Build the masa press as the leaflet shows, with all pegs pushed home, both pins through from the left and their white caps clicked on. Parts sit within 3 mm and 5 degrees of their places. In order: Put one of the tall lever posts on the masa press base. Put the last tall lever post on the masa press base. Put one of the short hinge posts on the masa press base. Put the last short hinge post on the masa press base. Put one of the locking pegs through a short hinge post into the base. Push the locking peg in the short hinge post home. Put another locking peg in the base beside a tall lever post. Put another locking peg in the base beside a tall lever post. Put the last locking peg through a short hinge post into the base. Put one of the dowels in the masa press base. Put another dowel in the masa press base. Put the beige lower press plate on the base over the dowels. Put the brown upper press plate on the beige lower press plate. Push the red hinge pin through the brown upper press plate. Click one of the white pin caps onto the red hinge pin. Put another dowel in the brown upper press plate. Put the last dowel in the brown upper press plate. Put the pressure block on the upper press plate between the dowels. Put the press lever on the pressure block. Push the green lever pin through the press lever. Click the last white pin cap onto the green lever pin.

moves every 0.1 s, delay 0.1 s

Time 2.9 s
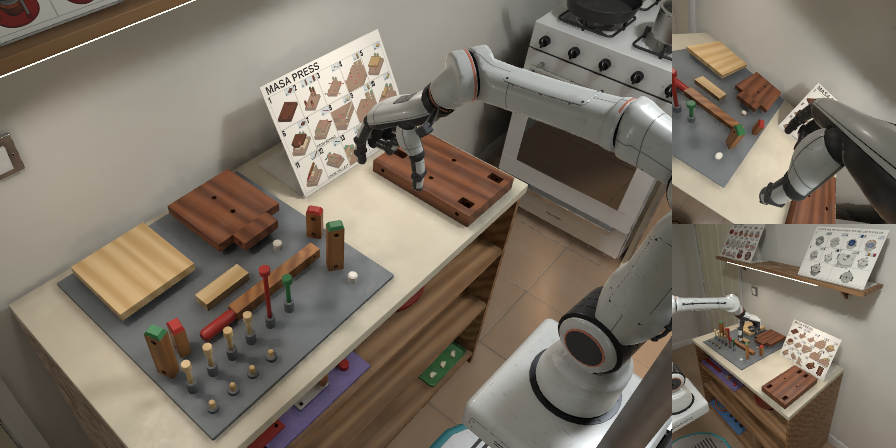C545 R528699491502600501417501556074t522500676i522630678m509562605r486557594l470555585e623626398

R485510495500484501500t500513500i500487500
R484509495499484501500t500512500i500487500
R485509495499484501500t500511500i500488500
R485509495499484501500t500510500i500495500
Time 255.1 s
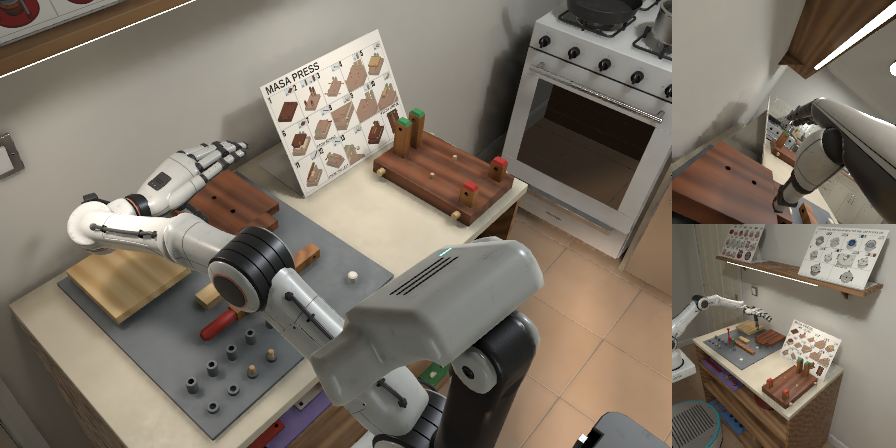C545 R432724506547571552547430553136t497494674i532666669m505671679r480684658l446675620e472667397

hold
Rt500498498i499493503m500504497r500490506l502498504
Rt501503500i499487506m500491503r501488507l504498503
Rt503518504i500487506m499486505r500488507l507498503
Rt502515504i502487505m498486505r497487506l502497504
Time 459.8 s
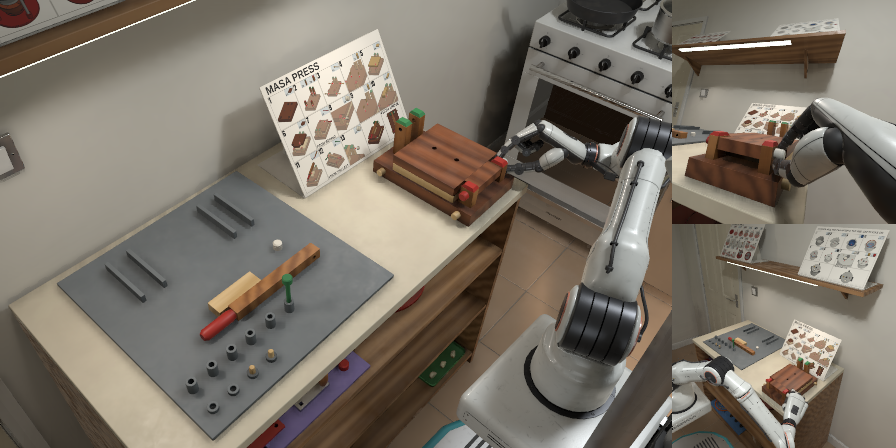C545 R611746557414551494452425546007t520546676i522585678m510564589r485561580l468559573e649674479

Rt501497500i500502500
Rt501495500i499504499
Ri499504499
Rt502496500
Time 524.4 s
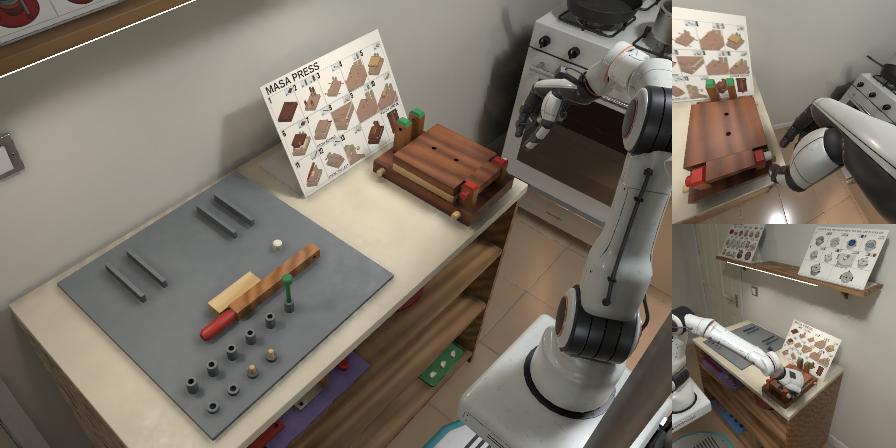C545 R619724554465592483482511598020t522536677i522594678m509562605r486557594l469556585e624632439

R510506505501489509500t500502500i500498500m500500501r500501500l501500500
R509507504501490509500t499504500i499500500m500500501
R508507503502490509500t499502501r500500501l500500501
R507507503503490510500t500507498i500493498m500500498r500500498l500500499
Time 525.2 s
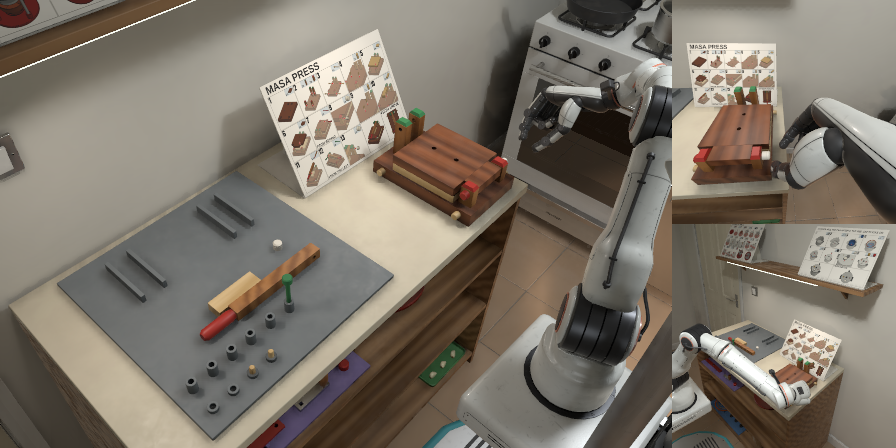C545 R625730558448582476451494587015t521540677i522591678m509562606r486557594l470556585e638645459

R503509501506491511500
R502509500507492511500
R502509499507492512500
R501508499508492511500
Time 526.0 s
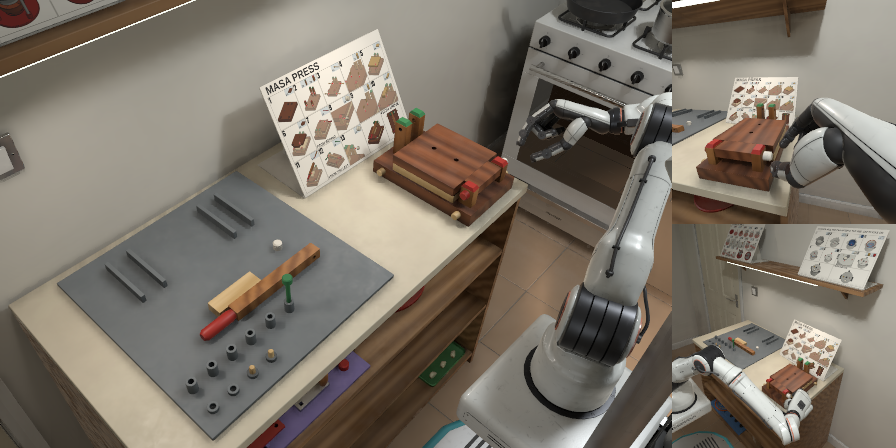C545 R625737559429568481441456568015t521540677i522592678m509562606r486557594l470556585e649663472

R497507498510496511500
R496508498510496510500
R496508498511497510500
R495507498510498510500
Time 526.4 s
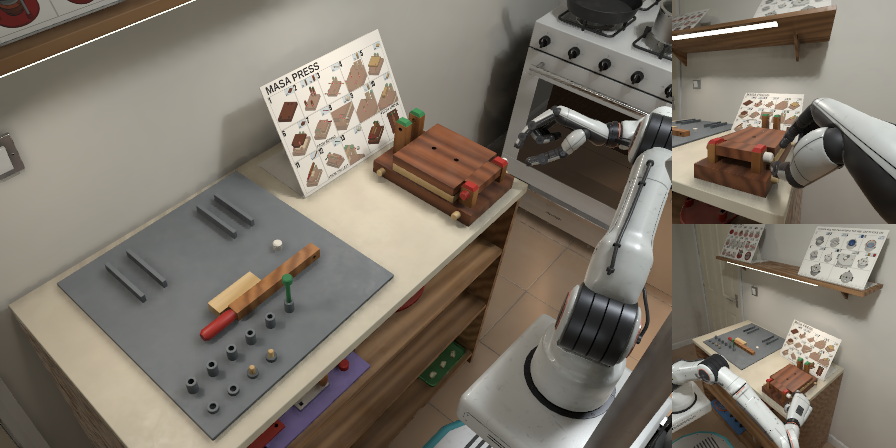C545 R623740559420559487445438555015t521540677i522592678m509562606r486557594l470556585e652671476

R494506497509498509500
R494505497509499508500
R494504498507499506500
R496502498504499504500
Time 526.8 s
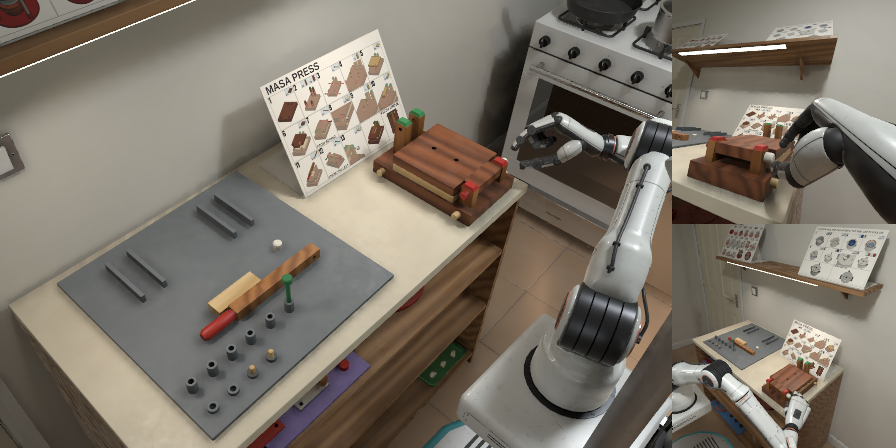C545 R621742558414551494452425545015t521540677i522592678m509562606r486557594l470556585e653677479

R498500498502500502500
R499499499
hold
hold
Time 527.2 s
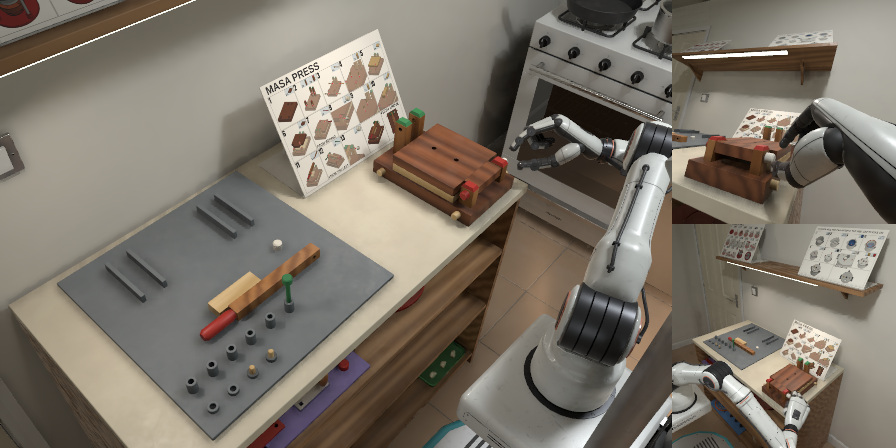C545 R620742558413549495454423544015t521540677i522592678m509562606r486557594l470556585e653677479

hold
hold
R499499498
hold
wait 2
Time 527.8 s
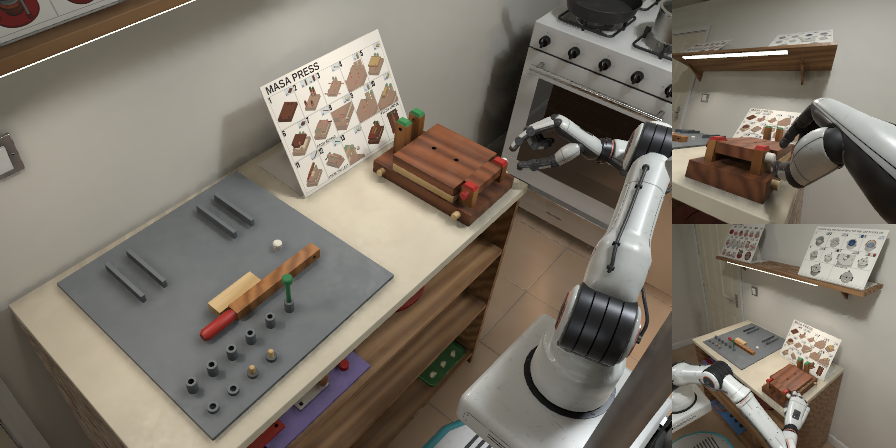C545 R620742558413549495454423544015t521540677i522592678m509562606r486557594l470556585e653677479

R497500499
R494502499500499500500
R491504499
R489506499
R488506498500500499500
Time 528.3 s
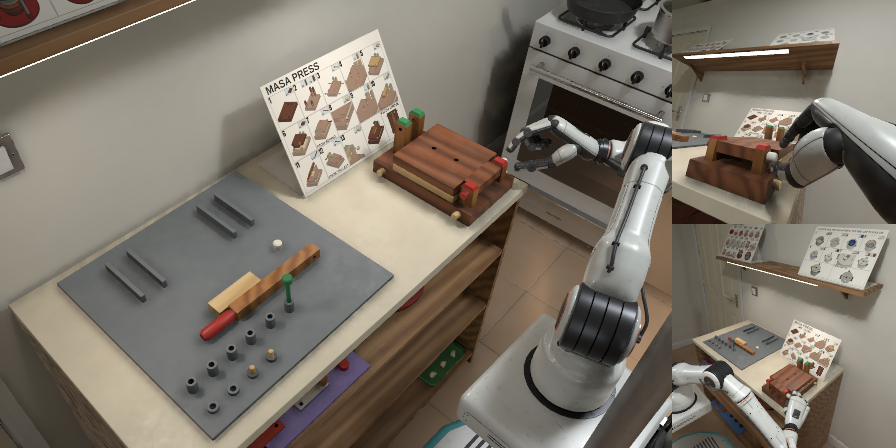C545 R617744558413549494453423544015t521540677i522592678m509562606r486557594l470556585e651677480

R489505498
R491504498
R493503499
hold
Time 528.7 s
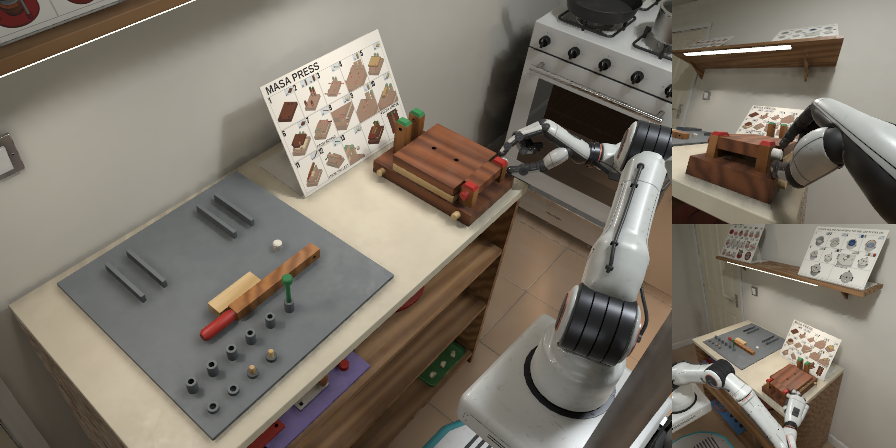C545 R613746558414550494453424544015t521540677i522592678m509562606r486557594l470556585e650677480

hold
hold
Rt500508500i500497501
hold
Rt500507499i500496500
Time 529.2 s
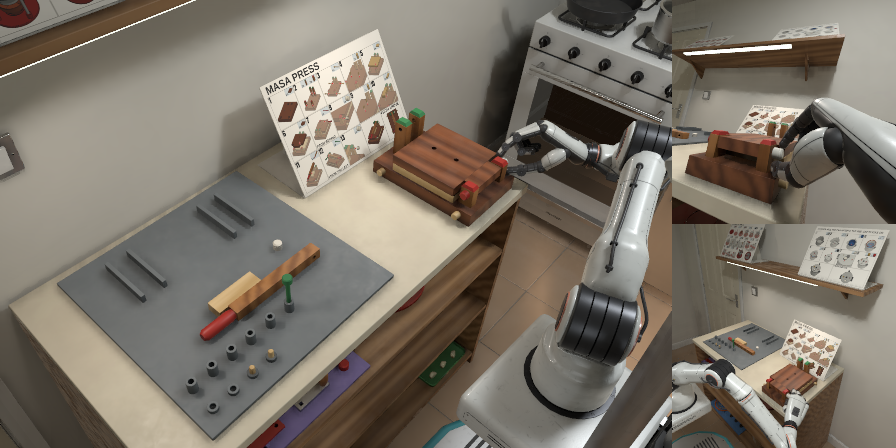C545 R613746558414550494453424544010t521544677i522590678m509562605r486557594l470556585e650677480

Rt500506499i500493499
Rt500501499i500498499
Rt500506498i501494498m500500499r500500499l501500499
Rt501512496i502489496m500500495r500500496l501500496
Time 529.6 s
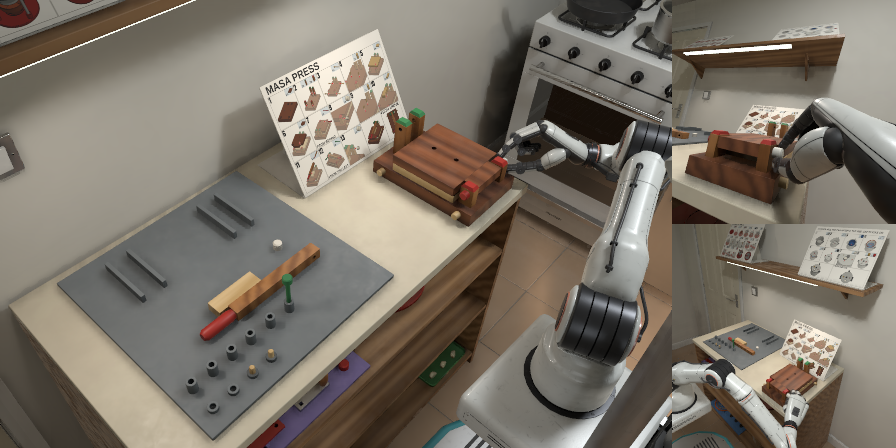C545 R613746558414550494453424544005t522548677i522587678m509562605r486557594l470556584e650677480

Rt501517495i502485496
Ri502486496m500500495r500500496l501501496
Rt501515496m500500495r500500496l501501496
Rr500500496
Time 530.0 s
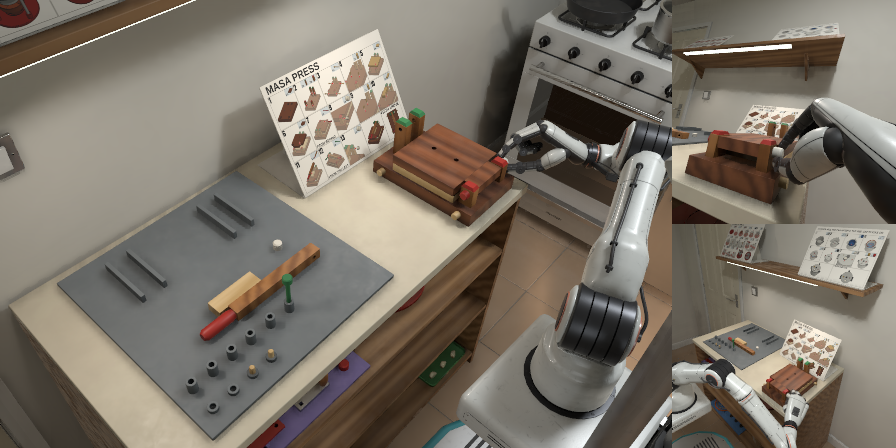C545 R613746558414550494453424544004t522549676i522586678m509562599r486557588l470557579e650677480

Rm500500496r499501496l500501497
Rm500500496r499501496l500501497
hold
Rm500500496r500501496l500501497
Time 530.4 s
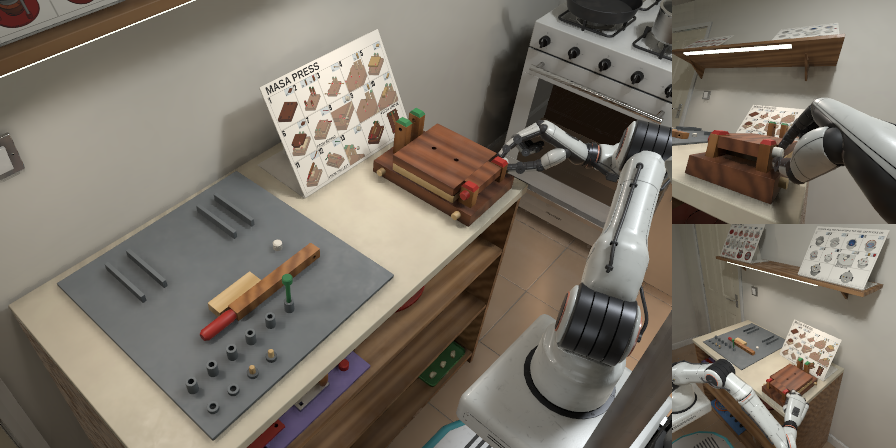C545 R613746558414550494453424544004t522549676i522586678m509562594r486558583l470558575e650677480

hold
Rm500501497r500502498l500501498
R501499500
Rm500501498r499502499
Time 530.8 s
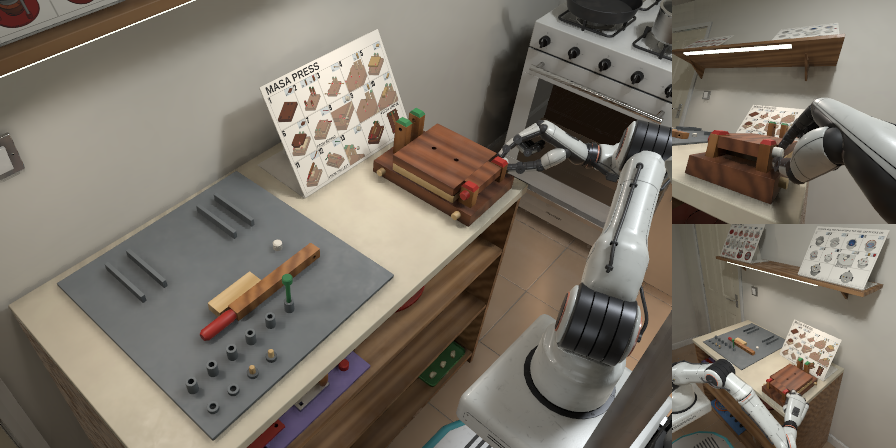C545 R613746558414550494453424544004t522549676i522586678m510563590r486559581l469559573e650677480

R501499500
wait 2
R500498499t500508498i501493498
R499498498t499500500i500499500
Rt500499500i500501500
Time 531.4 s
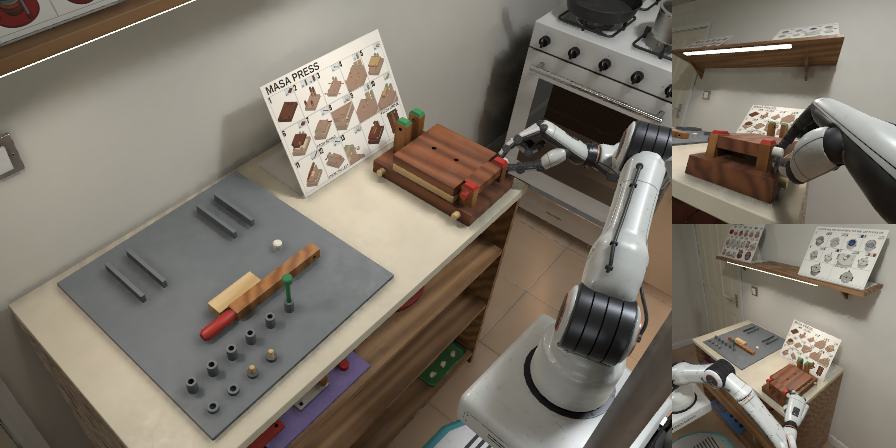C545 R613746558414550494453424544006t522548677i522587678m510564589r485560580l469559573e650677480

Rt500499500i500502500
Rt501498500i500502500
Rt501498500i500502500
R503498499t500496500i499503500
R507496499i500501500m500500501r500500501l500500501
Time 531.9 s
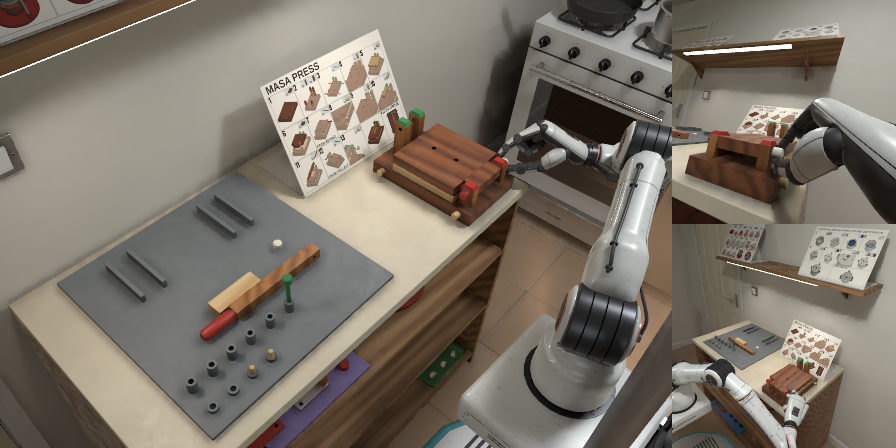C545 R613746558414550494453424544010t522545677i522590678m510564589r485560580l469559573e650677480

R512492500t500497500i500501500m500500503r500498505l500500503
R515489501t500498500m499498510l500499505
R517486501i499500500m499499507r501496506l501498505
R517485500m500497507r500499508
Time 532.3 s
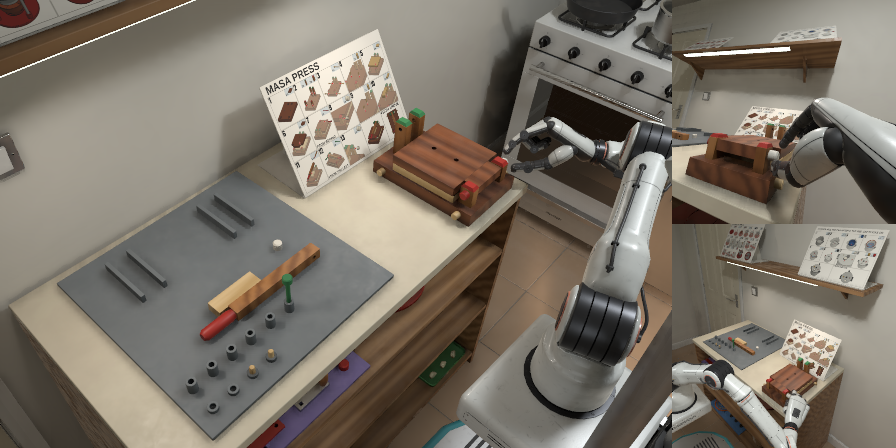C545 R619743558414550494453424544014t522542677i522592678m509562596r486558585l469558577e652677479

R515483500m500498505l502497505
R511483500m500499505r500501505l501498504
R508485499l501498504
R505489499m500501503l500500502
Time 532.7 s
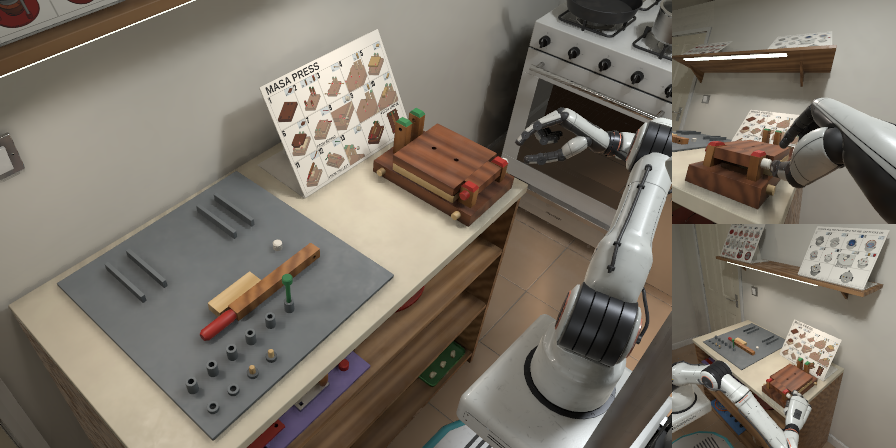C545 R625736559414550494453424544013t522541677i521592678m509560602r486557593l470555582e654675477

Rl500500502
Rm500501502
Rm499501502
Rm499501502
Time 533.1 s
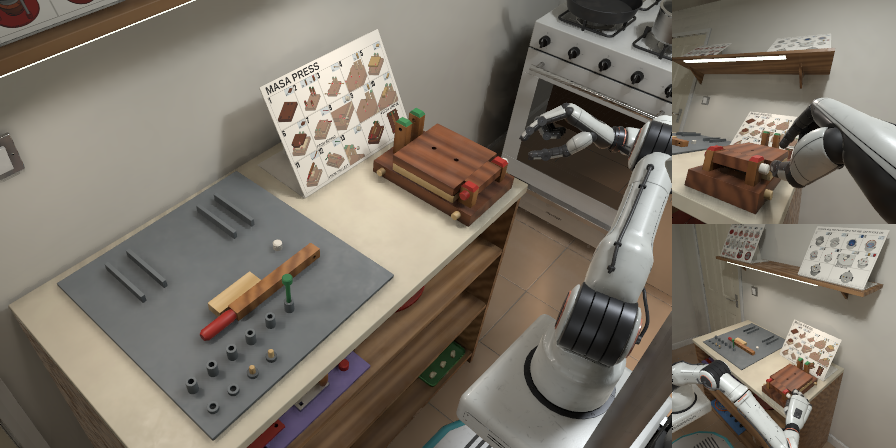C545 R626734559414550494453424544013t522541677i521592678m509561605r486557593l470555585e654675477

R499498499t499503500i500496500
R498496499499500497500t500505499i501494499m500501500
R496493498497501494500t500503500i500497500m500501500
R494489497496502491500t500501500
R492486496495503488500
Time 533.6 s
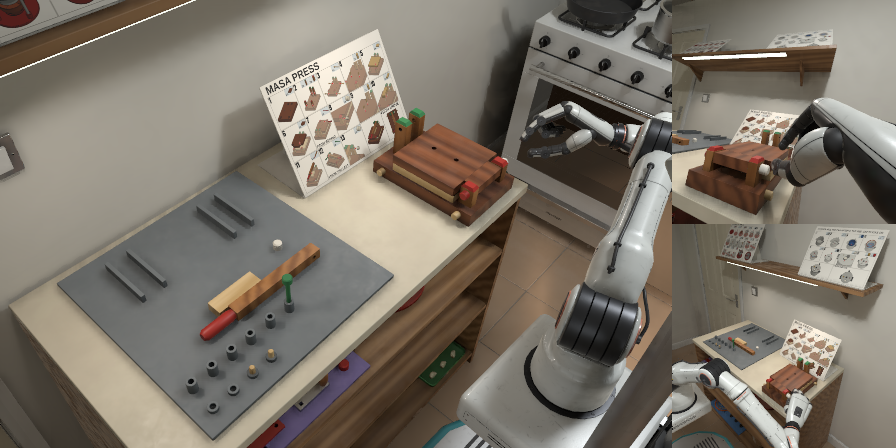C545 R625733558416554493449428547008t522545677i522588678m509562605r486557593l470555585e652669475

R491482497493504485500
R491481497493504484500
R491480497493503484500
R490482497493503484500
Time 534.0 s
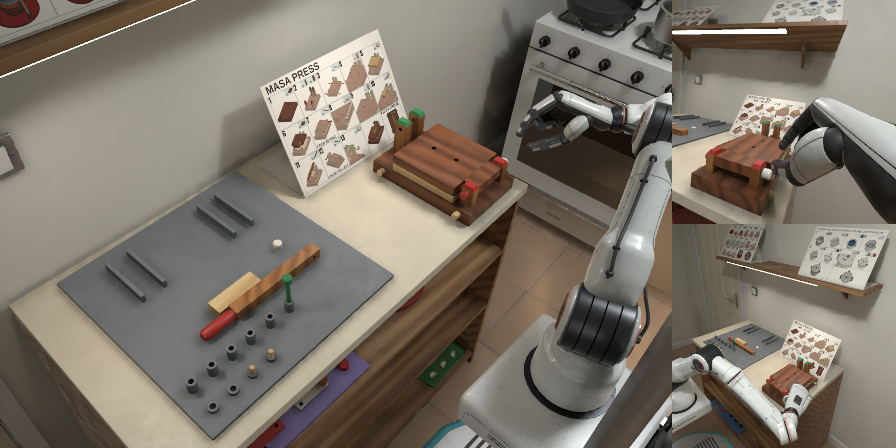C545 R622726557429570490438445556009t521545677i522588679m509562605r486557593l470555585e645655467

R490482498493504483500
R489482497493504483500
R487482495494503484500
R484483492494503485500
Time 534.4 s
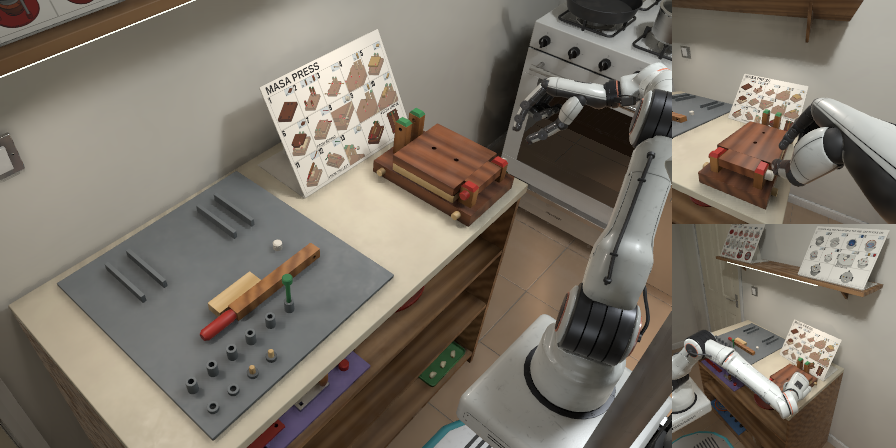C545 R618720556447584484431469565009t521545677i522588679m509562605r486557593l470555585e637645459

R479486486495502486500
R473488480497501487500
R467491475498501487500
R463492471499500488500
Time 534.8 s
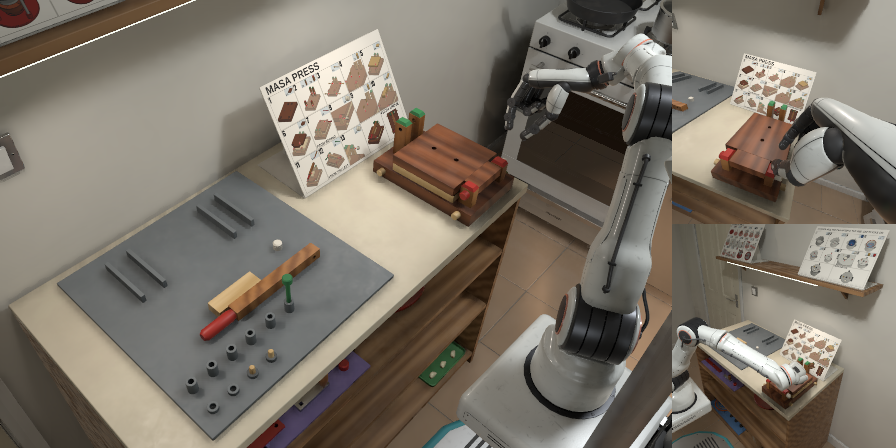C545 R609715549465591479428488569009t521545677i522588679m509562605r486557593l470555585e627635447

R459494467500499489500
R457495464500499490500
R456496464499499490500
R456496465499499490500
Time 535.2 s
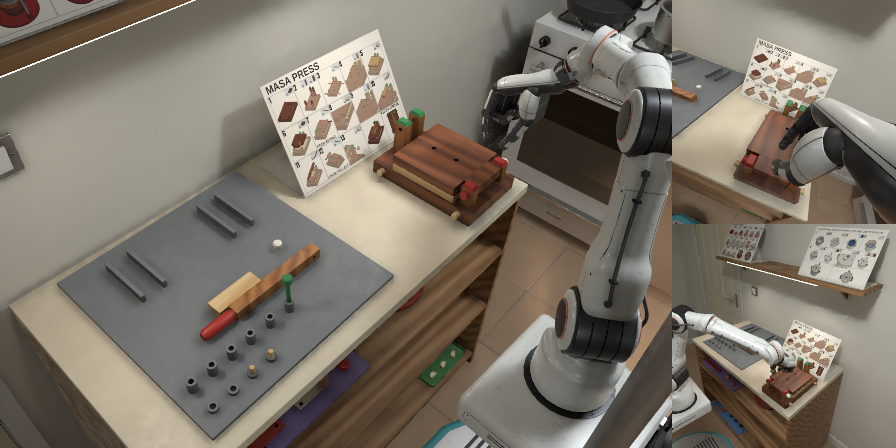C545 R592713535480596478427501568009t521545677i522588679m509562605r486557593l470555585e617628429

R457495466500499490500
R457494465500499490500
R456494464499500490500
R456494465499500490500
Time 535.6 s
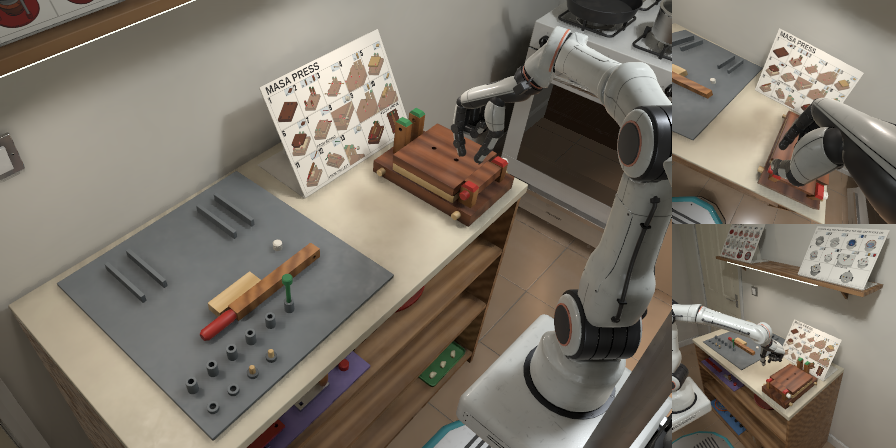C545 R574712520496597477428513568009t521545677i522588679m509562605r486557593l470555585e614625414

R457494465499499490500
R456494464499499490500
R457496464499499491500
R458496465499499492500
